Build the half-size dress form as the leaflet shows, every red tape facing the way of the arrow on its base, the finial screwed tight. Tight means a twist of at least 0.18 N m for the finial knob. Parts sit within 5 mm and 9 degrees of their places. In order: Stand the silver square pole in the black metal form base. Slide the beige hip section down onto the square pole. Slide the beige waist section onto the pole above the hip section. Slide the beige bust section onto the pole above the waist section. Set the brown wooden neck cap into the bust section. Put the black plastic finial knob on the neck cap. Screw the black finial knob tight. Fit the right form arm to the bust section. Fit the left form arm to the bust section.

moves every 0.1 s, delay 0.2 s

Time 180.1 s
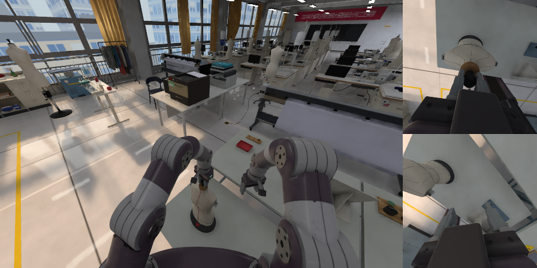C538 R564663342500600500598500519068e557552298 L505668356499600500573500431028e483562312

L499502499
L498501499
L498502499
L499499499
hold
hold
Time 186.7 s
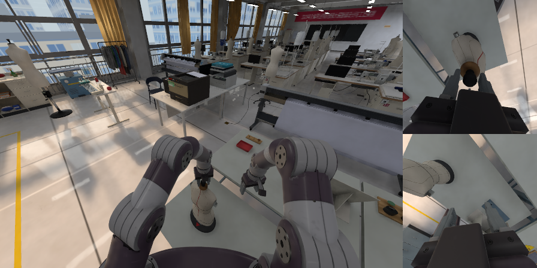C538 R564663342500600500598500519068e557552298 L505669357500600500403500474044e483562313

L500499499501470500500
L499499499500470500500
L499499499500470500500
L499500499500470500500
L499499499500470500500
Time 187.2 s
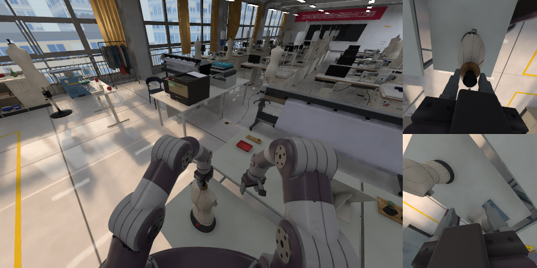C538 R564663342500600500598500519068e557552299 L505669357500600500434500425044e483562312

L499499499500470500500
L499499499500470500500
L499499498500471500500
L499499498500470500500
L499499499500470500500
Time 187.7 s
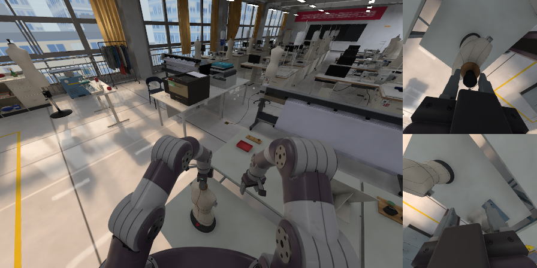C538 R564663342500600500598500519068e557552298 L505669357500600500486500401044e483562312

L499500499500470500500
L499500498500470500500
L499499498500471500500
L499499499500470500500
L499499499500470500500
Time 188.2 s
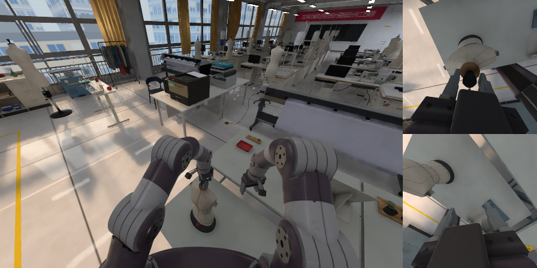C538 R564663342500600500598500519068e557552298 L505669356500600500542500409044e483563312

L499499499500470500500
L500499499500470500500
L500500499500470500500
L499500498500470500500
L499499498501470500500
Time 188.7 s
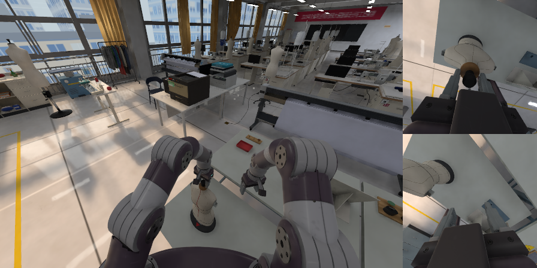C538 R564663342500600500598500519068e557552298 L505669357500600499585500448044e483563312

L499499499501470500500
L499499499500470500500
L499499499500476500500
hold
L499499499500498500500
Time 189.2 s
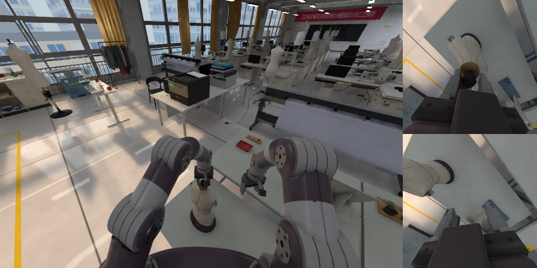C538 R564663342500600500598500519068e557552299 L505669356500600500600500502044e483563312

hold
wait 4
L499499499500500500497
L499499499500500500497
L499499499500500500497
L499499499500500499497
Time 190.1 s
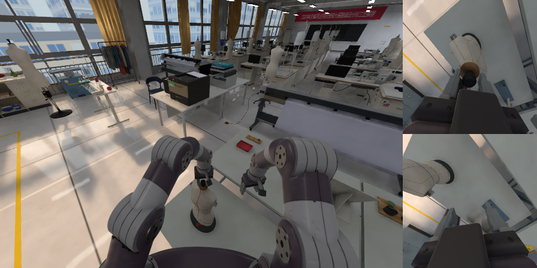C538 R564663342500600500598500519068e557552298 L505669356499600500600501508043e483563312

L499499499500500499497
L499499498500500500497
L499499498500500500497
L499499499500500500497
L499500499500500500497
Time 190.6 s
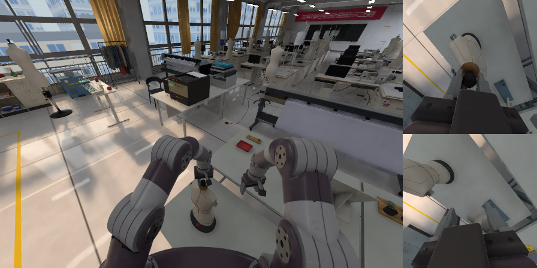C538 R564663342500600500598500519068e557552298 L505669356500600499600500508035e483563312

L500500499500500500497
L500499499501500500497
L499499499501500500497
hold
L499499499500500500497
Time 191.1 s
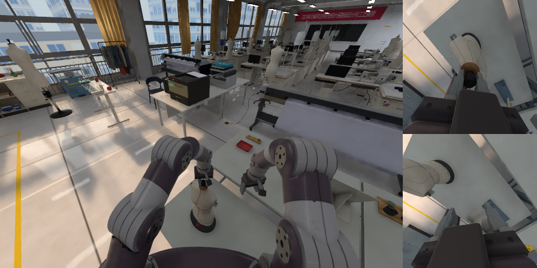C538 R564663342500600500598500519068e557552298 L505669357500600500600500508029e483563312

L499499499500500500497
L499499499500500500497
L499499498500500500497
L499499498500500500497
L499499499500500500497
L499499499500500500497
L499499499500500500497
L499499499500500500497
L499499499500500500497
L499499498500500500497
L499499498500500500497
L499499499500500500497
hold
L499499499500500500497
L500499498500500500497
L500499498500500500497
L499499499
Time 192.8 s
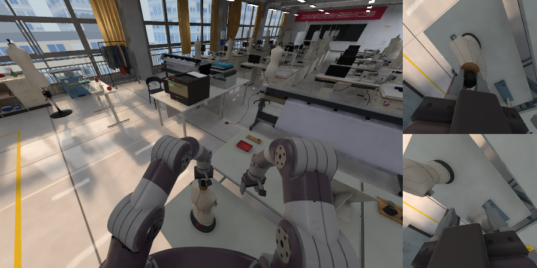C538 R564663342500600500598500519068e557552298 L505669357500600500600500508028e483563312

hold
hold
hold
L499499498500506500497
L499499498500512500497
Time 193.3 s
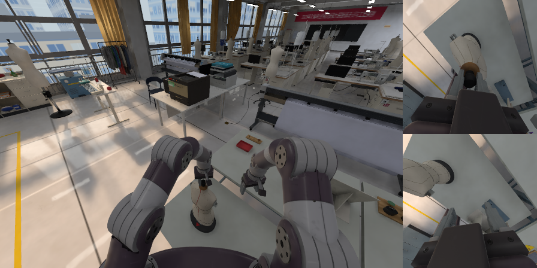C538 R564663342500600500598500519068e557552298 L505669357500600500600500508028e483563312

L499499499500514500497
L499499499500515500500
L499499499500515500497
L499499499500515500497
L499499499500515500497
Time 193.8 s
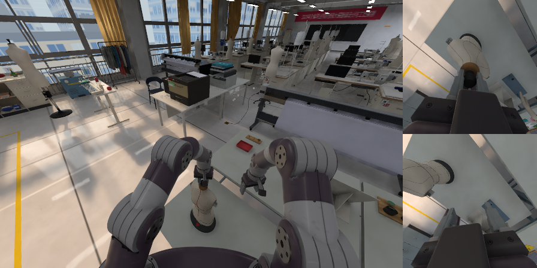C538 R564663342500600500598500519068e557552298 L505669356500600500599500484028e483563312

L499499499500515500497
L499499498500515500497
L499499498500515500500
L500499499500515500500
L500499499500515500500
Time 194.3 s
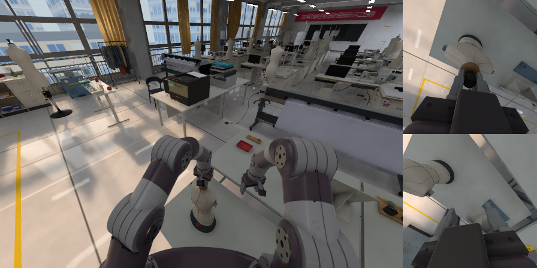C538 R564663342500600500598500519068e557552298 L505669356500600500590500457028e483563312

L499499499500515500500
L499499499500515500500
L499499499500515500500
L499499499500515500500
L499499498500515500500
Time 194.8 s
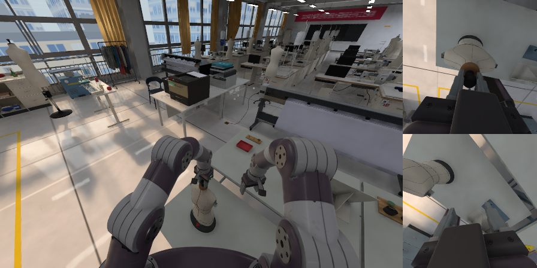C538 R564663342500600500598500519068e557552298 L505669357500600500574500432028e483563312

L499499498500514500500
L499499499500509500500
hold
hold
L499499499500502500500
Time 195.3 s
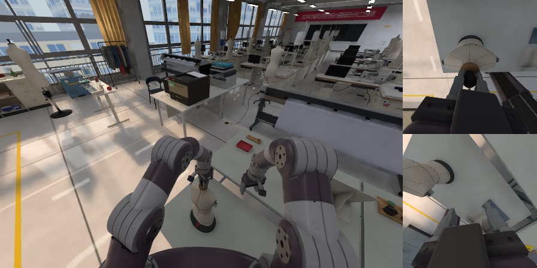C538 R564663342500600500598500519068e557552299 L505669357500600500557500418028e483563312

L499499498500514500500
L499499498500528500500
L499499499500534500500
L499499499500536500497
L499499499500536500497
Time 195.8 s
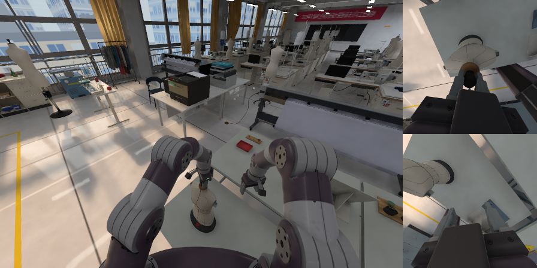C538 R564663342500600500598500519068e557552298 L505669356500600500531500405028e483563312

L500499499500536500497
L500499499500536500497
L499499499500536500497
L499499498500536500497
L499499498500535500500
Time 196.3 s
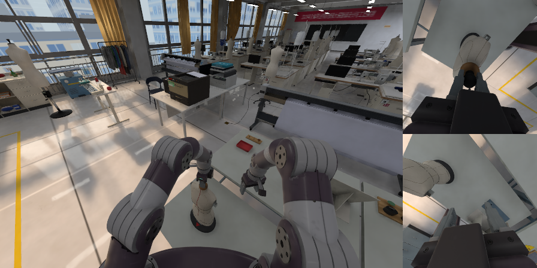C538 R564663342500600500598500519068e557552298 L505669357500600500462500408028e483563312

L499499499500536500500
L499499499500536500500
L499499499500536500500
L499499499500536500500
L499499499500534500500
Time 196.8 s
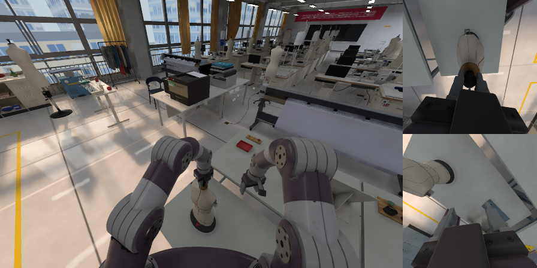C538 R564663342500600500598500519068e557552299 L505669357500600500412500453028e483563312

L499499498500522500500
L499499498500508500500
hold
hold
L499499499500500500515
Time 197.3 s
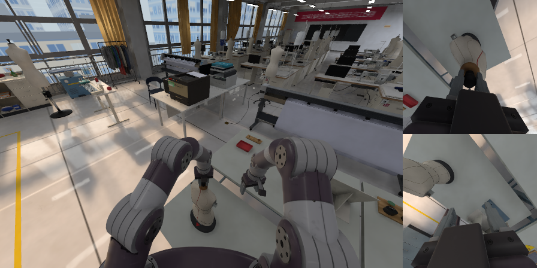C538 R564663342500600500598500519068e557552298 L505669356500600500400500492028e483563312

hold
hold
hold
hold
hold
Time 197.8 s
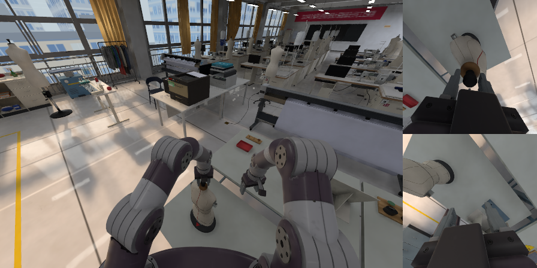C538 R564663342500600500598500519068e557552298 L505669356500600500400500492043e483563312

hold
hold
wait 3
L499499499500494500500
L499499499500482500500
L499499499500473500500
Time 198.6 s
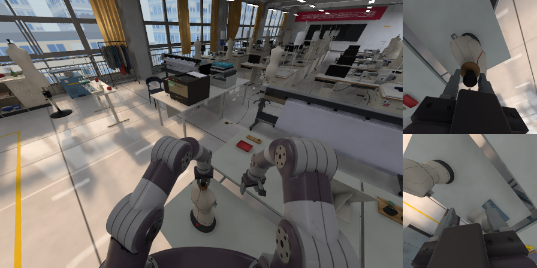C538 R564663342500600500598500519068e557552298 L505669356500600500400500491043e483563312

L499499498500470500500
L499499498501470500500
L499500499501470500500
L499500499500470500500
L499499499500470500500
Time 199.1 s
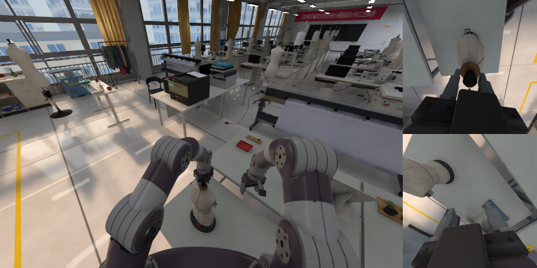C538 R564663342500600500598500519068e557552298 L505669356500600500418500443043e482563312

L499499499500470500500
L499499498500470500500
L499499498500470500500
L500499499500470500500
L499500499500470500500
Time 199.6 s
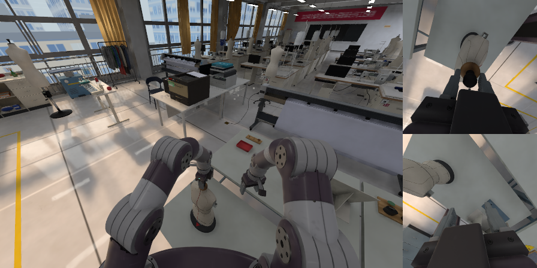C538 R564663342500600500598500519068e557552298 L505669356500600500463500407043e482563312

L499500499500470500500
L499499499500470500500
L499499499500470500500
L499499498500471500500
L499499498500470500500
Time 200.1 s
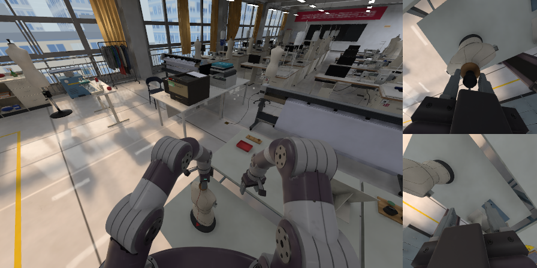C538 R564663342500600500598500519068e557552298 L505669356500600500521500402043e483563312

L499499499500470500500
L499499499500470500500
L499499499500470500500
L499499499500470500500
L499499499500470500500
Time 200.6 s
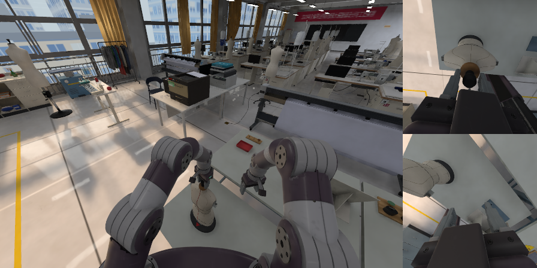C538 R564663342500600500598500519068e557552299 L505669356499600500571500429043e483563312

L499500499500470500500
L499499499501471500500
L499499499501471500500
L499499498500470500500
L499499498500476500500
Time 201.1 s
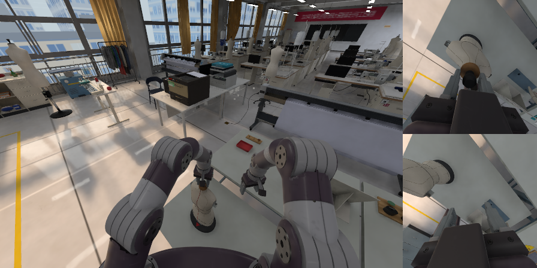C538 R564663342500600500598500519068e557552298 L505669356499600500598501480043e483563312

L500499499500488500500
hold
hold
hold
hold
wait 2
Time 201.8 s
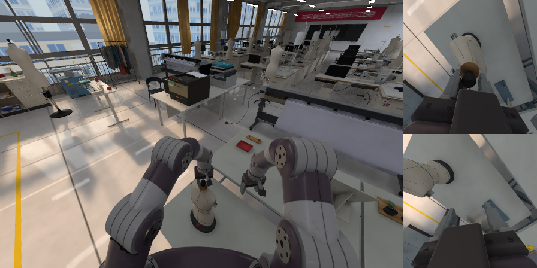C538 R564663342500600500598500519068e557552299 L505669356499600499600501508043e483563312

L499499499500500500497
L499499499500500500497
L499499499500500499497
hold
L499499499500500500497
hold
L499500499500500500497
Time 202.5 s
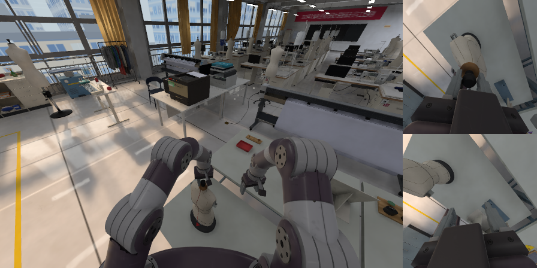C538 R564663342500600500598500519068e557552298 L505669356500600499600500508037e482563312

hold
L499499498501500500497
hold
L499499499500500500497
hold
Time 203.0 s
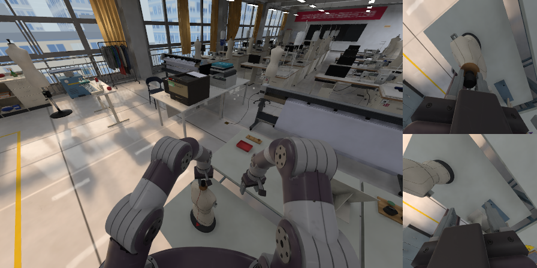C538 R564663342500600500598500519068e557552298 L505669356500600500600500508029e482563312

L499499499500500500497
L500499499500500500497
L500499499500500500497
L499499498500500500497
L499499498500500500497
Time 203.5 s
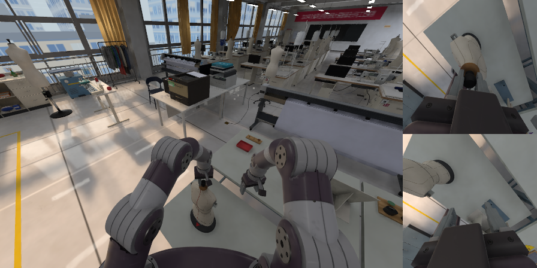C538 R564663342500600500598500519068e557552298 L505669357500600500600500508028e483563312

L499499499500500500497
L499499499500500500497
L499499499500500500497
L499499499500500500497
L499499499500500500497
L499499498500500500497
L499499498500500500497
L499499499500500500497
hold
L499499499500500500497
L499499498500500500497
L499499498500500500497
L499499499500500500497
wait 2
L499499499500508500500
L500499498500523500500
L500499498500535500497
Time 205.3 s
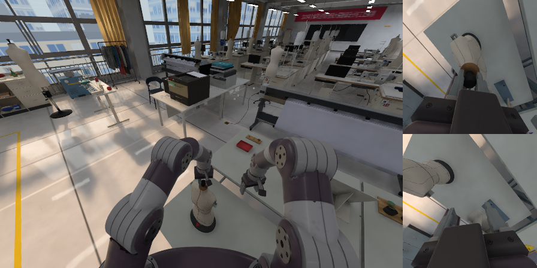C538 R564663342500600500598500519068e557552298 L505669357500600500600500508028e482563312

L499499499500539500500
L499499499500539500500
L499499499500538500497
L499499499500538500497
L499499499500538500497
